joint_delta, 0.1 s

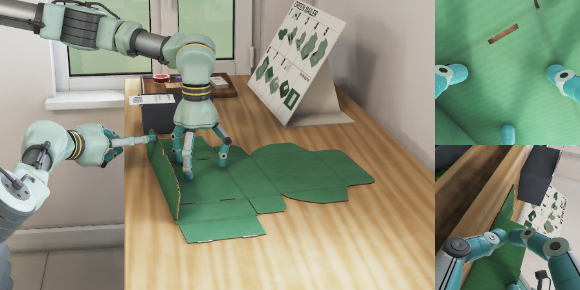R joints 43 22 -84 112 157 46 -116, 465 125 826, 59 75 -30, 39 6 92, 53, tips 0 -10 147, 8 5 147, -68 49 147. L joints 77 4 -84 44 -133 101 15, 630 62 798, -1 0 -100, 99 12 -1, 95, tips 0 55 147, 48 -28 147, -48 -27 147. Torso joints 330. Base. Camera 495 -1341 1355, 12 93 -34, 99 -13 0

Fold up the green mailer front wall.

R496503493507488506507503t500500501i500500500m495501498 L494500498502496494505485t500500500i495501501m504498501 B500500500
